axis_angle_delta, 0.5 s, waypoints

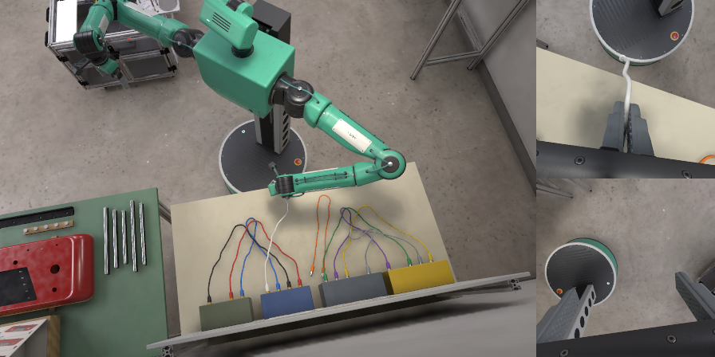R 347 -434 375, 0 0 -100, 0 -100 0, 110. L 309 313 100, -18 -25 -95, -79 62 -1, 5. Base. Camera 729 568 1546, -28 -21 -94, -53 84 -3

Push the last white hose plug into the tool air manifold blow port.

right position: 0.0 0.0 0.0; rotation: -0.71 0.71 0.01 0.1
left position: 3.0 -0.9 9.2; rotation: -0.06 0.02 1.00 33.5; gripper: 0.0
